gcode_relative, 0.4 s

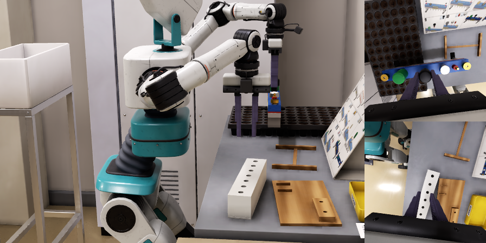R 320 -338 173, 0 0 -100, 100 -7 0, 30. L 445 186 212, -1 0 -100, -7 -100 0, 38. Base. Camera 252 -1898 615, -7 96 -25, 100 7 -3

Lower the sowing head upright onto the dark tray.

T2 G91 G1 X42.7 Y80.2 Z-0.2 A0.1 B-0.1 C-0.6 S28.1
